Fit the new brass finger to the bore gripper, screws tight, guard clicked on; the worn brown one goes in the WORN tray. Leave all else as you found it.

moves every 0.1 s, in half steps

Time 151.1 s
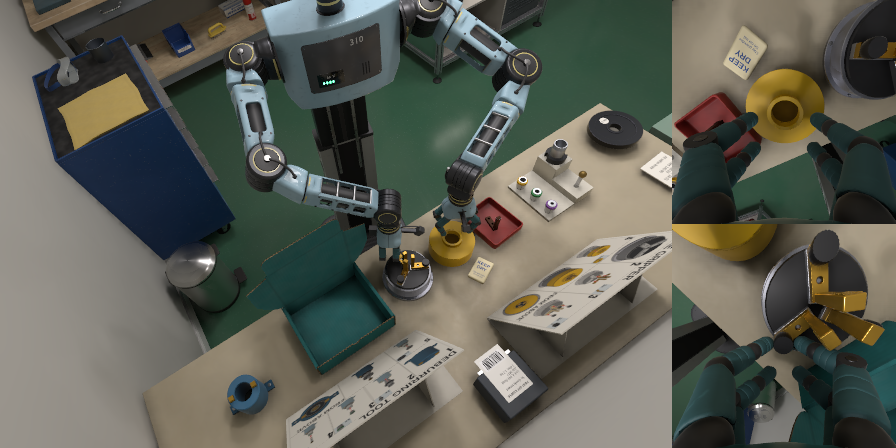C556 R500759390500600500498500400020t518482631i519518631m481517630r481483630e431673404 L546752402500600500400500496053t519535631i519465631m481466631r481535631e585678466

hold
hold
R497500503500498500500m500501501
hold
Rt500504500i500496501m500497501r500503501
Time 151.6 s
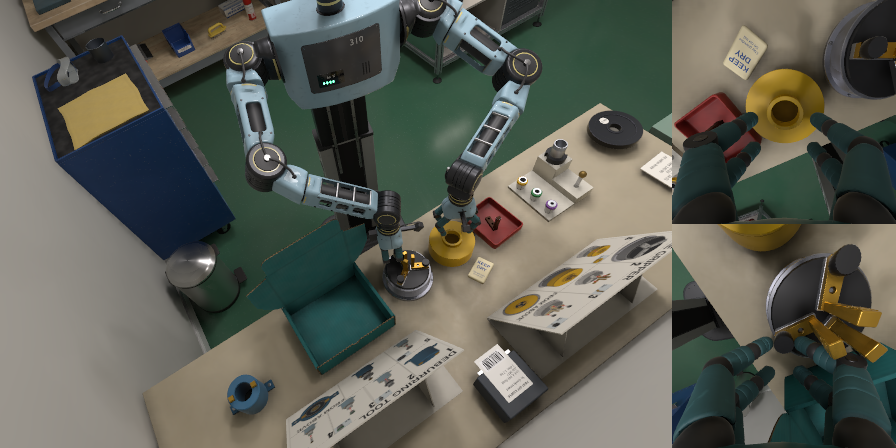C556 R500760389500600500512500401021t518481631i519518631m481518631r481482630e431673404 L546752403500600500400500496053t519535631i519465631m481466631r481535631e585678466

Rt500510497i500486495m500487495r500513496
R499498502500510500500t500503500i500497500m500497500r500503500
R499498511500550500500t500509496i500485494m500486494r500513495
R501498518500598500500t500519491i500471485m500476487r500523487
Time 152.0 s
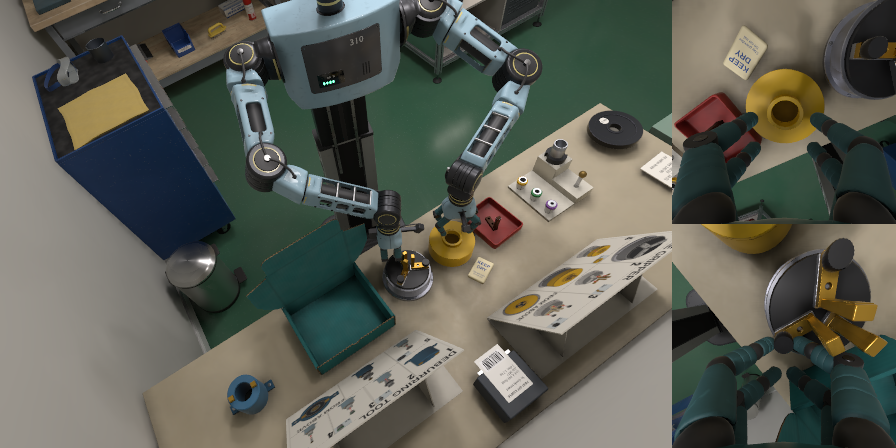C556 R500760390500600500496500400015t518485631i519516631m481507628r481492628e431673404 L546752402500600500400500496053t519535631i519465631m481466631r481535631e585678466

R504498524500632500500t500523488i500467480m500473482r500526483
R508498523500646500500t500519491i500471484m500482489r500518489
R512498520499648498500t500518492i500473486m500484491r500516491
R517498516499650498500t500516493i500475487m500486492r500514492
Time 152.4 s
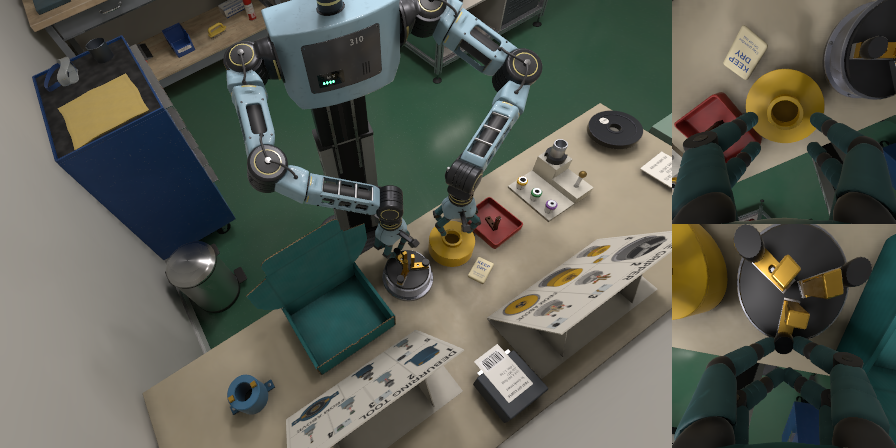C556 R501760393500600500422500437013t518485630i519515631m481505627r481494627e431675405 L547752403500600500400500496053t519535631i519465631m481466631r481535631e585678466

R520498511498650499500i500476488m500487493r500513493
R521498507500650500500t501515494i500477489m500488494r500512494
R521498501500650500500
R520498497500640500500t501514495i500478490m500489495r500511495
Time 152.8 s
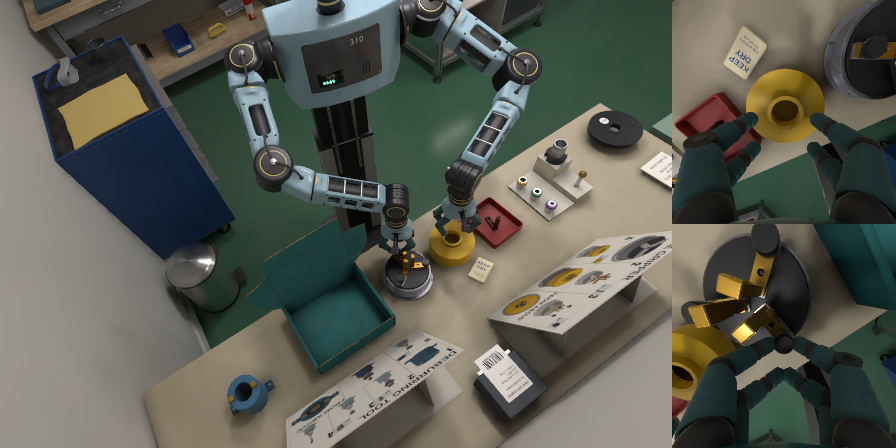C556 R506760394500600500402500522014t518485630i519515631m481505627r481494627e434678407 L547752403500600500400500496053t519535631i519465631m481466631r481535631e585678466

R512498497498600501500i500479491r500510495
Rt500513495i500480491m500490495
R498498501499516498500t500512496i500481492m500492496r500508496
Rt500511496i500483493m500494497r500506497
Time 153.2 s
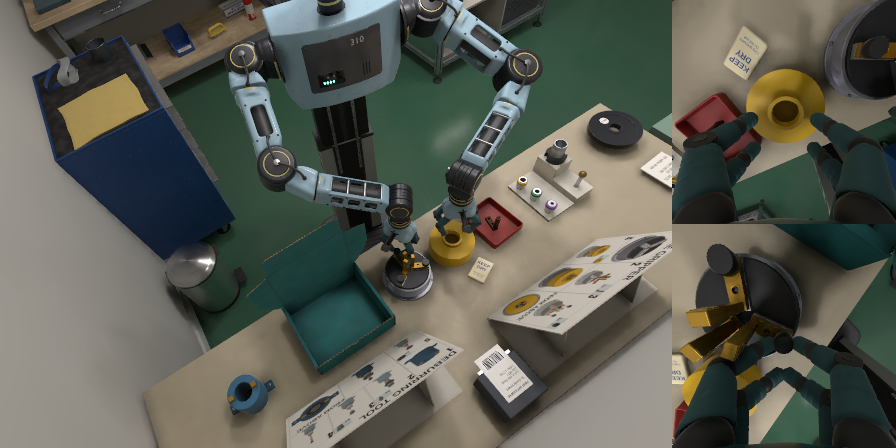C556 R507760394500600500415500553014t518485631i519515631m481505627r481494628e436680408 L547752402500600500400500496053t519535631i519465631m481466631r481535631e585678466

Rt500510497i500485494m500495498r500505498
Rt500507498i500489496m500497499r500503499
Rt500503499i500496499m500499499r500501499
R496500501498492501500t500499500i500501500m500501500r500499500
R489500505500450500500t500497500i500503500m500503500r500497500
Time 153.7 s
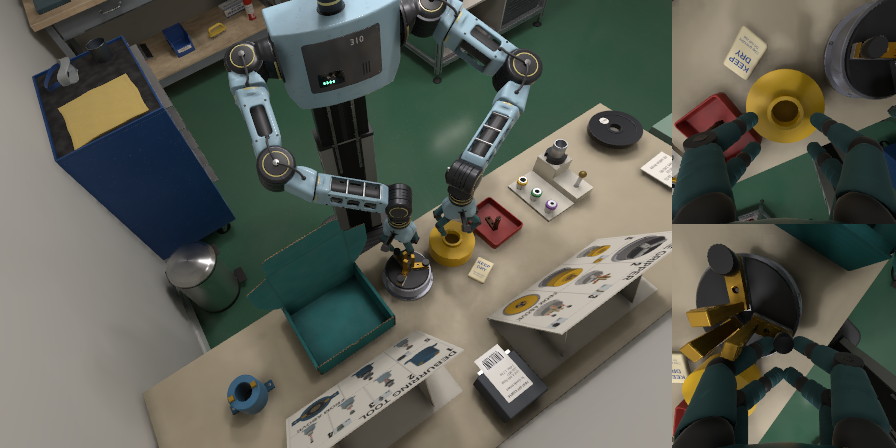C556 R507760394500600500414500550018t518483631i519517631m481507628r481492628e435680408 L547752403500600500400500496053t519535631i519465631m481466631r481535631e585678466

R481500507500402500500i500503500
R476498504500366500500
R473498501500354500500i500501500m500504501r500497501
R474498497500352500500m500507502r500495502
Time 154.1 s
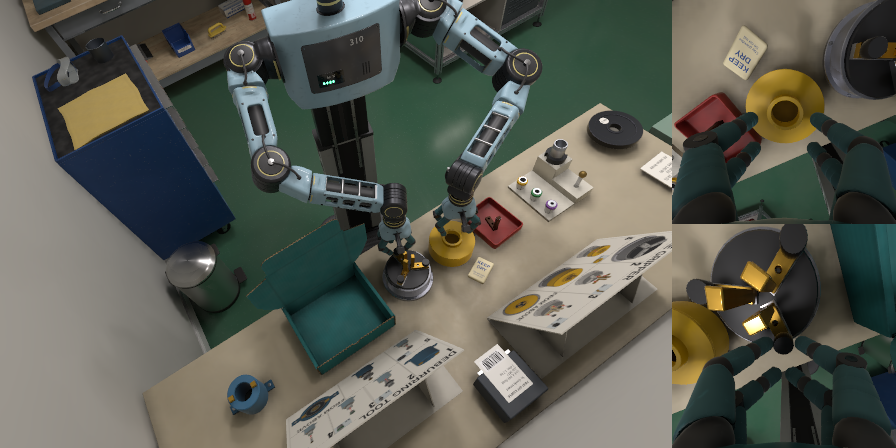C556 R503760394500600500403500476022t518481631i519519631m481510628r481489628e433677406 L546752402500600500400500496053t519535631i519465631m481466631r481535631e585678466

R477498492500352500500m500508502r500494502
R480498487500352500500r500494502
R483498482501350502500m500505501
R488500480501350502500m500503501r500497501
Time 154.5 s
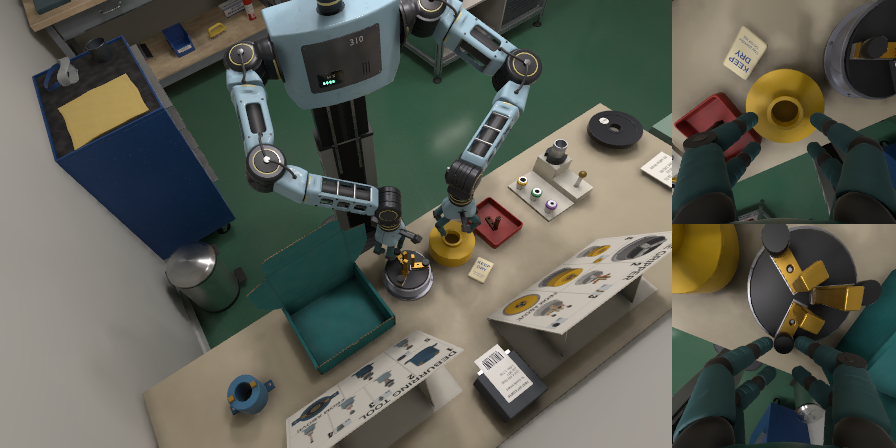C556 R500760392500600500458500409022t518481631i519519631m481517630r481483631e431674404 L546752403500600500400500496053t519535631i519465631m481466631r481535631e585678466

R492498479500358500500
R496498486500400500500r500498500
hold
Rm500501500r500499500
